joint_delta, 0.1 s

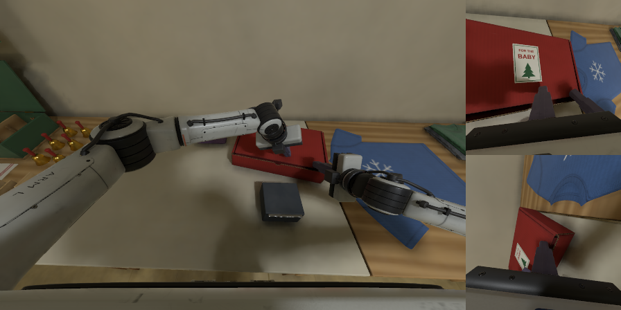R joints 29 75 -59 131 10 -56 -13, 485 -310 91, 77 -1 -64, -64 0 -77, 0. L joints 77 -4 -90 69 68 -53 68, 531 -207 105, 29 -49 -82, -22 -87 44, 0. Torso joints 344. Base. Head 0 50. Camera 146 0 549, 64 0 -76, 0 -100 0

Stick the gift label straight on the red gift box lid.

R501498499495506500496501 L509511512503517488483500 B500500500 E500500
